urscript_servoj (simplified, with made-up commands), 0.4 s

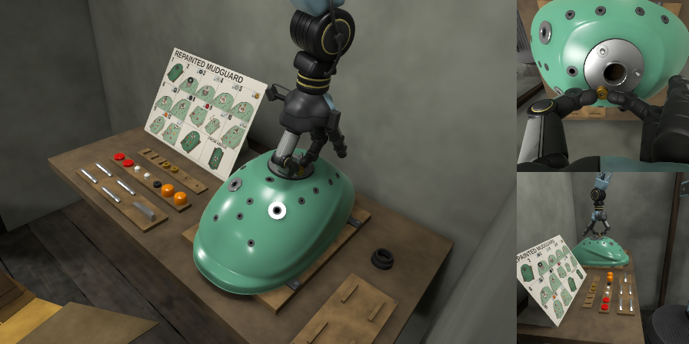R joints 11 55 -4 103 10 23 -20, 690 -162 211, 0 0 -100, 100 -4 0, 14, tips 0 -20 158, 30 114 166, 0 17 160, -30 116 164. Torso joints 762. Base. Camera 148 -490 626, 64 52 -57, 66 -74 7
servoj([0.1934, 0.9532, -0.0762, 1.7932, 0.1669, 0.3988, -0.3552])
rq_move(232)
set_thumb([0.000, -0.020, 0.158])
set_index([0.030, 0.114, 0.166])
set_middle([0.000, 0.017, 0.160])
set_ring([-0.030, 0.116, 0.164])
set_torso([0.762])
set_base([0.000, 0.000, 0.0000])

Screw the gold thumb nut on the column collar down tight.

servoj([0.0612, 0.9745, -0.2512, 1.7893, 0.5056, 0.4434, 0.2522])
rq_move(255)
set_thumb([0.000, -0.014, 0.155])
set_index([0.030, 0.108, 0.169])
set_middle([0.000, 0.006, 0.155])
set_ring([-0.030, 0.116, 0.165])
set_base([0.000, 0.000, -0.0003])
